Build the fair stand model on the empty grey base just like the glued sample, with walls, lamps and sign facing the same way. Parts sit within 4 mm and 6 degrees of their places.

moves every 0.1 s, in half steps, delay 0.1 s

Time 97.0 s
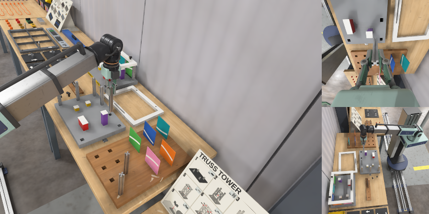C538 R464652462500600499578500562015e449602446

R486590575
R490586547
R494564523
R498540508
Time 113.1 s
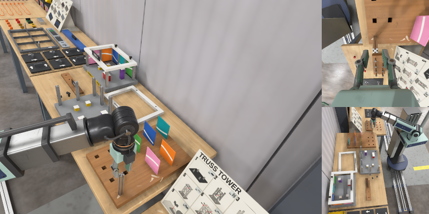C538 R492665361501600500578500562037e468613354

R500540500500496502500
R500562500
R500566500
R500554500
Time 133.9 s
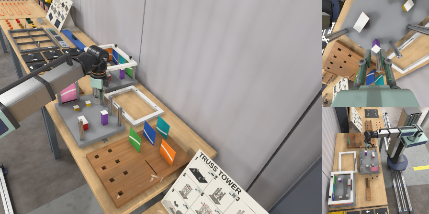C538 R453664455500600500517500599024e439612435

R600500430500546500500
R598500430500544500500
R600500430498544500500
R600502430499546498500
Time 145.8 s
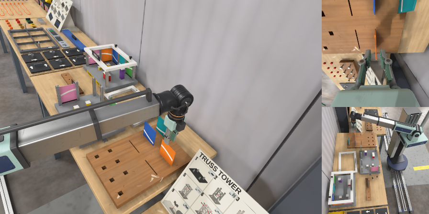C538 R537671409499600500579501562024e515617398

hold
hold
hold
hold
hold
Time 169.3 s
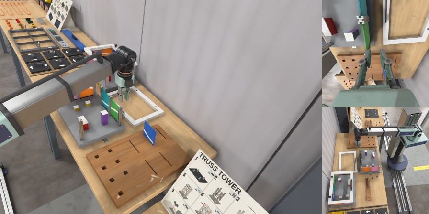C538 R483664461500600500579500562024e467611443

R600502420
R600502422
R600502422
R597506425
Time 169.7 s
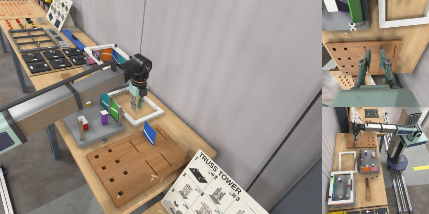C538 R501664448500600500579500562024e483612431

R590512428
R572526442
R549542461
R526546480
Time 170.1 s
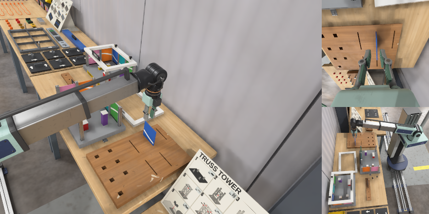C538 R513667438500600500579500562024e493613423

R510538492
R503522497
hold
hold
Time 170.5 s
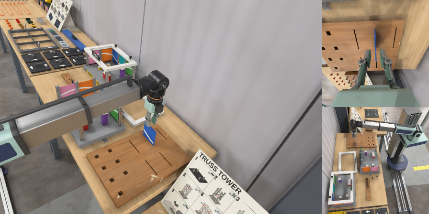C538 R516673436500600500579500562024e496619421

hold
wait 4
R502520500
R501538502
R501558502
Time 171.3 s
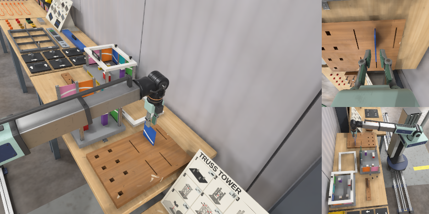C538 R516674436500600500579500562024e496620421

R500560502
R500548500
R500532500
R500514500
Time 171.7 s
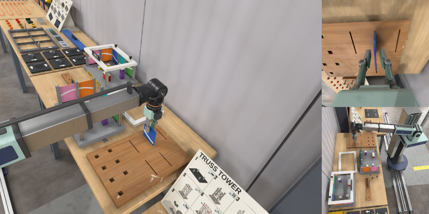C538 R516684436500600500579500562024e496629421

hold
hold
R500500500500500500476
hold
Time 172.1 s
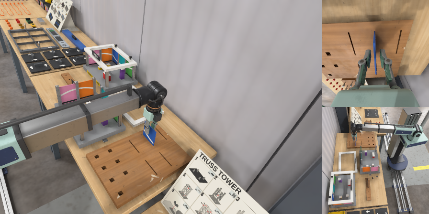C538 R516685436500600500579500562024e496630421

hold
hold
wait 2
R500496500
R500488500
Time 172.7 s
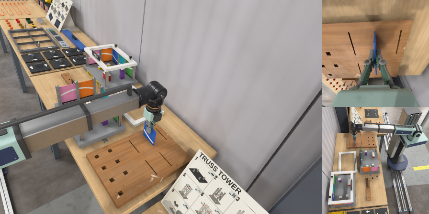C538 R516685436500600500579500562003e496630421

R500476500
R500466500
R500460500
R500462500
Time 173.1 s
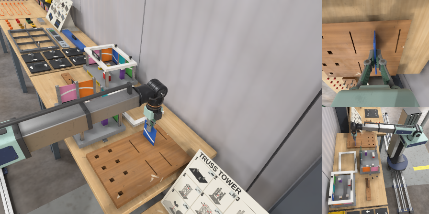C538 R516682436500600500579500562003e496627421

R500472500
R500484500
hold
hold
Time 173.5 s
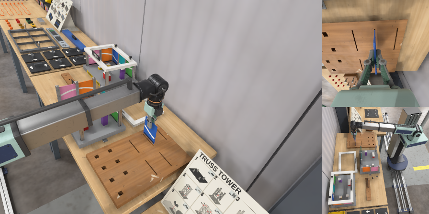C538 R516677436500600500579500562003e496623421

hold
R476486521
R453472542
R428458565
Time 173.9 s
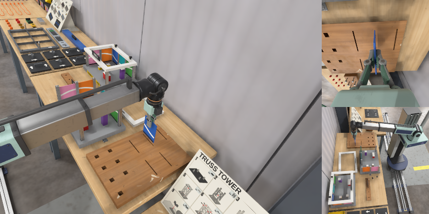C538 R514675438500600500579500562003e495622422

R418452572
R413450577
R411448577
R411448577
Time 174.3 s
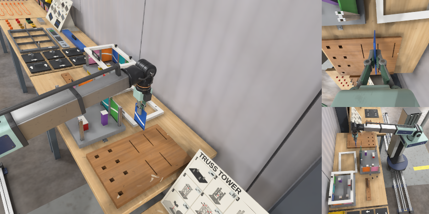C538 R500667450501600500579500562003e483615432

R412448579
R412448579
R412448579
R412448579
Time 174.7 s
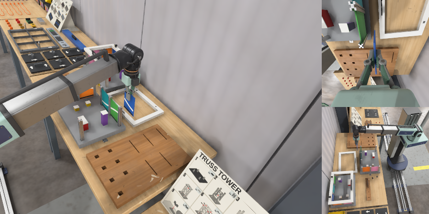C538 R484658464501600500579500562003e470607444

R410448579
R410448579
R410450579
R410456581
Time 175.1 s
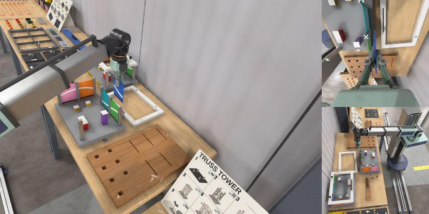C538 R469649478501600500579500562003e456599456

R408464580
R407472584
R407474584
R410482581
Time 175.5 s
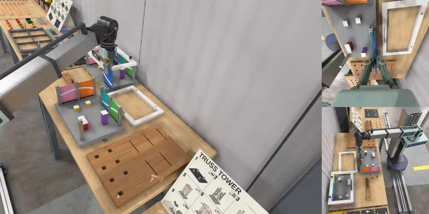C538 R451642493501600500579500562003e439592472

R416492574
R437512556
R458530537
R479534517
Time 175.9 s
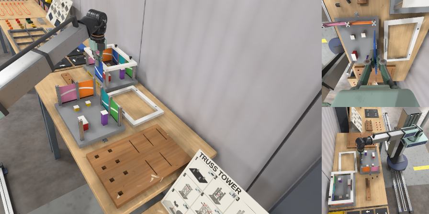C538 R439642504501600500579500562003e430591481

R490528508
hold
R500508500
hold
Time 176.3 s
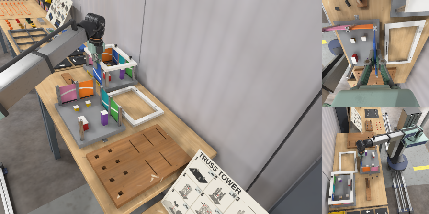C538 R437647505500600500579500562003e427596483

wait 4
R500502500
R500506500
R500510500
R500514500
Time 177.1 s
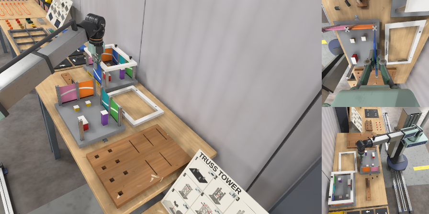C538 R438647505500600500579500562003e428596483

R500514500
R500514500
R500510500
hold
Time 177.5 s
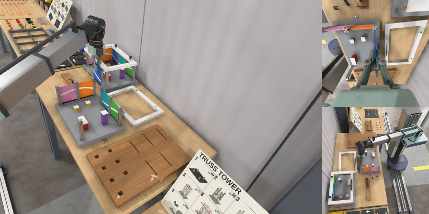C538 R438650505500600500579500562003e428598483

hold
hold
R500526500
R500554500
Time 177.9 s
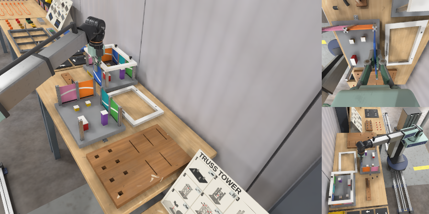C538 R438650505500600500579500562003e428599483

R500580500
R500588500
R500590500
R500590500
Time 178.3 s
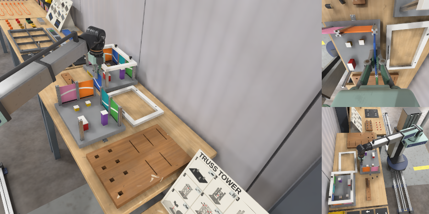C538 R438664505500600500579500562003e428609483

R500578500
R500564500
R500546500
R500532500
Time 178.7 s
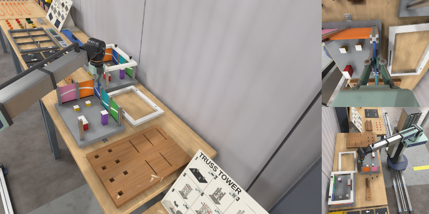C538 R438677505500600500579500562003e427622482

hold
hold
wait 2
R500500500500500500518
hold
